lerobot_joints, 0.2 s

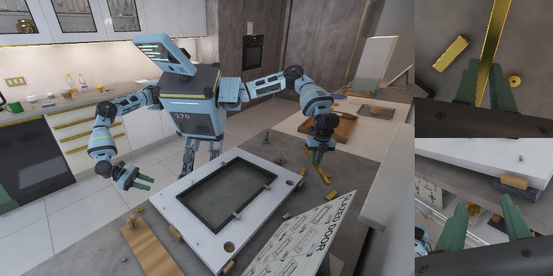R joints 121 21 -134 66 -160 -57 -122, 570 -33 39, -18 91 -37, 98 19 0, 40. L joints 65 115 -67 94 -69 62 -13, 257 693 64, 0 0 -100, -16 99 0, 15. Torso joints 375. Base. Camera 1103 435 610, -84 -28 -47, -29 96 -5
{"right_j1.pos": 121.4, "right_j2.pos": 20.5, "right_j3.pos": -134.2, "right_j4.pos": 65.8, "right_j5.pos": -160.2, "right_j6.pos": -57.0, "right_j7.pos": -121.8, "right_grip.pos": 37, "left_j1.pos": 64.7, "left_j2.pos": 115.3, "left_j3.pos": -66.8, "left_j4.pos": 94.0, "left_j5.pos": -68.9, "left_j6.pos": 61.8, "left_j7.pos": -12.7, "left_grip.pos": 14, "t1.pos": 375.0, "forward.pos": 0.0, "left.pos": 0.0, "turn_left.pos": 0.0}

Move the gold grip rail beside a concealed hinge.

{"right_j1.pos": 121.4, "right_j2.pos": 20.5, "right_j3.pos": -134.2, "right_j4.pos": 65.8, "right_j5.pos": -160.2, "right_j6.pos": -57.0, "right_j7.pos": -121.8, "right_grip.pos": 37, "left_j1.pos": 64.2, "left_j2.pos": 119.2, "left_j3.pos": -69.8, "left_j4.pos": 98.8, "left_j5.pos": -67.6, "left_j6.pos": 58.0, "left_j7.pos": -4.4, "left_grip.pos": 0, "t1.pos": 375.1, "forward.pos": -0.1, "left.pos": 0.1, "turn_left.pos": 0.0}
